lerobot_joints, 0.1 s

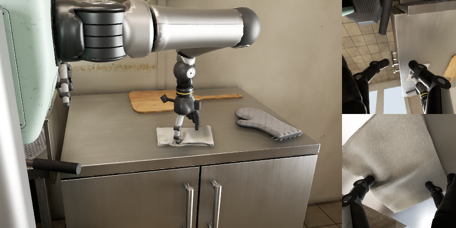R joints 93 79 -111 98 -69 -6 147, 441 -524 23, 5 -5 -100, 78 -63 7, 126, tips 0 -57 144, 23 103 129, 0 94 136, -23 61 147. L joints 119 -5 -86 122 -71 11 32, 290 -145 249, 12 -21 -97, 97 -16 16, 36, tips 0 28 145, 23 -102 130, 0 -26 147, -23 -103 129. Torso joints 787. Camera -601 -224 521, 91 -21 -37, -22 -97 2
{"right_j1.pos": 92.7, "right_j2.pos": 79.2, "right_j3.pos": -111.3, "right_j4.pos": 98.2, "right_j5.pos": -69.4, "right_j6.pos": -6.0, "right_j7.pos": 147.4, "right_grip.pos": 100, "right_thumb_x.pos": 0.0, "right_thumb_y.pos": -56.8, "right_thumb_z.pos": 144.4, "right_index_x.pos": 23.0, "right_index_y.pos": 103.0, "right_index_z.pos": 128.8, "right_middle_x.pos": 0.0, "right_middle_y.pos": 94.0, "right_middle_z.pos": 135.8, "right_ring_x.pos": -23.0, "right_ring_y.pos": 60.7, "right_ring_z.pos": 146.5, "left_j1.pos": 118.7, "left_j2.pos": -4.9, "left_j3.pos": -86.1, "left_j4.pos": 121.7, "left_j5.pos": -70.6, "left_j6.pos": 11.1, "left_j7.pos": 32.3, "left_grip.pos": 29, "left_thumb_x.pos": 0.0, "left_thumb_y.pos": 27.7, "left_thumb_z.pos": 144.8, "left_index_x.pos": 23.0, "left_index_y.pos": -101.6, "left_index_z.pos": 130.2, "left_middle_x.pos": 0.0, "left_middle_y.pos": -26.2, "left_middle_z.pos": 146.5, "left_ring_x.pos": -23.0, "left_ring_y.pos": -103.0, "left_ring_z.pos": 128.8, "t1.pos": 787.4}

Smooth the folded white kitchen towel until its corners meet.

{"right_j1.pos": 92.3, "right_j2.pos": 79.2, "right_j3.pos": -111.4, "right_j4.pos": 97.8, "right_j5.pos": -69.0, "right_j6.pos": -6.0, "right_j7.pos": 148.5, "right_grip.pos": 100, "right_thumb_x.pos": 0.0, "right_thumb_y.pos": -56.7, "right_thumb_z.pos": 145.0, "right_index_x.pos": 23.0, "right_index_y.pos": 102.4, "right_index_z.pos": 129.2, "right_middle_x.pos": 0.0, "right_middle_y.pos": 94.3, "right_middle_z.pos": 135.6, "right_ring_x.pos": -23.0, "right_ring_y.pos": 61.0, "right_ring_z.pos": 146.5, "left_j1.pos": 118.7, "left_j2.pos": -4.9, "left_j3.pos": -86.1, "left_j4.pos": 121.7, "left_j5.pos": -70.6, "left_j6.pos": 11.1, "left_j7.pos": 32.3, "left_grip.pos": 29, "left_thumb_x.pos": 0.0, "left_thumb_y.pos": 27.9, "left_thumb_z.pos": 144.8, "left_index_x.pos": 23.0, "left_index_y.pos": -103.1, "left_index_z.pos": 128.7, "left_middle_x.pos": 0.0, "left_middle_y.pos": -26.3, "left_middle_z.pos": 146.5, "left_ring_x.pos": -23.0, "left_ring_y.pos": -102.9, "left_ring_z.pos": 128.9, "t1.pos": 787.2}
